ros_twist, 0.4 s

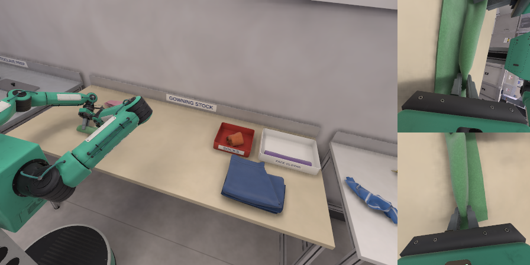R 593 -51 25, 28 24 -93, 96 -3 28, 17. L 610 124 27, -77 -21 -60, -61 3 79, 10. Base. Camera -243 -822 901, 76 17 -62, 27 -96 7

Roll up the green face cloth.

right_twist: {linear: {x: 0.000, y: -0.001, z: 0.009}, angular: {x: 0.00, y: 0.01, z: 0.00}}
right_gripper: {position: 0.009}
left_twist: {linear: {x: 0.000, y: 0.000, z: 0.000}, angular: {x: 0.00, y: 0.00, z: 0.00}}
left_gripper: {position: 0.007}
cmd_vel: {linear: {x: 0.000, y: 0.000}, angular: {z: 0.000}}
